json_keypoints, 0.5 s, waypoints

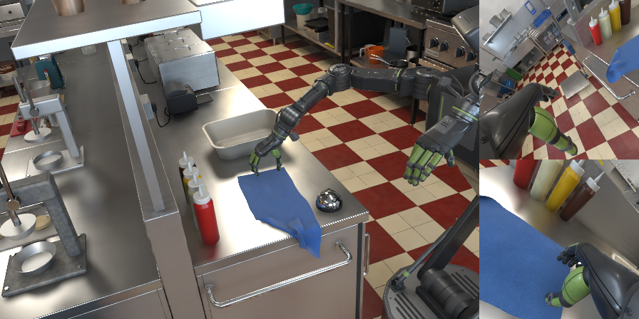R 629 -331 943, 2 0 -100, 99 -12 2, 70, tips 15 4 124, 21 89 126, 4 89 125, -13 90 121, -27 89 109. L 423 271 1230, 0 0 -100, -100 0 0, 96, tips 15 12 123, 21 -106 124, 4 -106 125, -13 -107 122, -28 -104 102. Camera 1050 969 1836, -20 -83 -52, -94 31 -12
{"right": {"points": [626.3, -330.8, 1062.9, 583.9, -325.9, 942.1, 673.3, -336.6, 943.8], "thumb": [14.6, 4.0, 124.2], "index": [21.3, 88.7, 125.6], "middle": [3.9, 89.3, 125.2], "ring": [-12.6, 89.8, 121.5], "little": [-26.9, 89.0, 109.2]}, "left": {"points": [422.9, 270.6, 1350.2, 364.6, 270.6, 1230.3, 480.6, 270.8, 1230.0], "thumb": [15.1, 12.0, 123.1], "index": [21.1, -105.6, 124.2], "middle": [4.0, -106.2, 125.3], "ring": [-12.6, -106.9, 121.5], "little": [-28.1, -104.4, 102.2]}}

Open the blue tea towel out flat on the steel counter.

{"right": {"points": [626.3, -331.2, 1034.7, 584.0, -326.3, 913.9, 673.4, -337.0, 915.6], "thumb": [14.7, 3.9, 124.6], "index": [21.3, 88.8, 125.6], "middle": [4.0, 89.2, 125.3], "ring": [-12.6, 90.0, 121.5], "little": [-27.0, 91.0, 108.6]}, "left": {"points": [422.6, 270.6, 1350.2, 364.5, 270.6, 1230.3, 480.5, 270.8, 1230.2]}}
